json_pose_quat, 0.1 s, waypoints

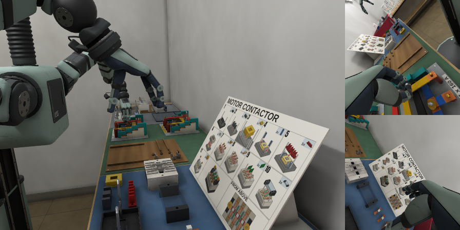R 368 -294 304, -1 0 -100, 95 30 0, 81, tips 13 -10 103, 18 89 104, 3 90 105, -11 90 102. L 312 458 89, 0 -1 -100, -29 96 -1, 6, tips 12 -31 104, 21 -49 105, 6 -50 105, -8 -35 48. Base. Camera 367 -780 394, 16 96 -23, 98 -17 -4
{"right": {"position": [0.368, -0.294, 0.304], "rotation": [0.003, -0.592, -0.806, 0.001], "gripper": 0.081, "thumb": [0.013, -0.010, 0.103], "index": [0.018, 0.089, 0.104], "middle": [0.003, 0.090, 0.105], "ring": [-0.011, 0.090, 0.102]}, "left": {"position": [0.312, 0.458, 0.089], "rotation": [0.002, -0.145, 0.989, -0.004], "gripper": 0.006, "thumb": [0.012, -0.031, 0.104], "index": [0.021, -0.049, 0.105], "middle": [0.006, -0.050, 0.105], "ring": [-0.008, -0.035, 0.048]}, "base": [0.000, 0.000, 0.000]}

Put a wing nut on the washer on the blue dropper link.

{"right": {"position": [0.369, -0.294, 0.304], "rotation": [0.002, -0.594, -0.804, 0.001]}, "left": {"position": [0.298, 0.481, 0.071], "rotation": [0.000, -0.119, 0.993, -0.003], "gripper": 0.000, "thumb": [0.014, -0.044, 0.100], "index": [0.019, -0.043, 0.103], "middle": [0.005, -0.042, 0.102]}}
